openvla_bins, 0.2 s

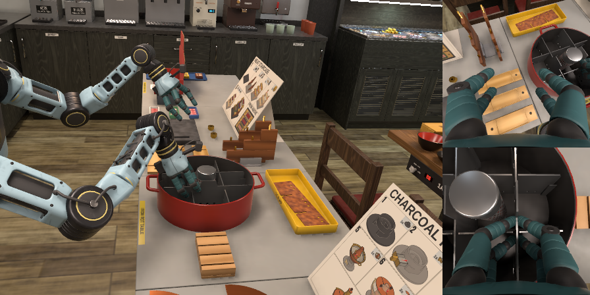R -85 120 1088, 41 80 44, 16 41 -90, 0, tips 18 -5 130, 19 6 131, -19 6 130, -19 -5 130. L -115 -126 1270, 60 76 24, -19 42 -89, 69, tips 19 43 131, 19 -43 131, -19 -43 131, -19 43 131. Base. Camera 668, 7 -90 -44

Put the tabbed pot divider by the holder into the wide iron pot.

128 132 129 128 128 128 0 128 127 129 128 128 128 128 128 128 128 128 128 128 128 128 128 128 128 160 128 128 128 128 128 128 128 128 128 128 128 128 128 128 128
